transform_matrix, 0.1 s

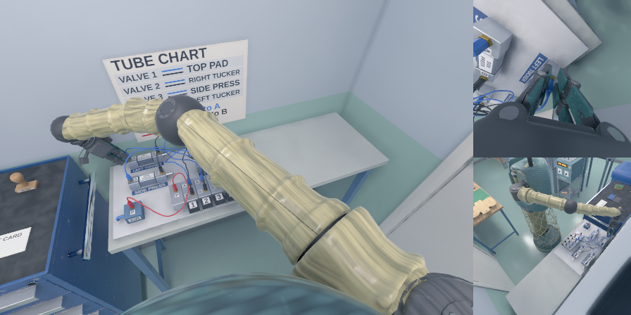R 877 230 81, 18 -40 -90, 91 41 -1, 14. Base. Head -18 47. Camera 124 -25 763, 65 -21 -73, -31 -95 0
matrix: -0.369 0.913 0.175 0.877 0.819 0.408 -0.403 0.230 -0.440 -0.005 -0.898 0.081; gripper: 0.014
base: 0.000 0.000 0.000
head: -0.314 0.820

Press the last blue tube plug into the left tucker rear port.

matrix: -0.375 0.912 0.166 0.878 0.825 0.410 -0.390 0.229 -0.424 -0.009 -0.906 0.073; gripper: 0.000
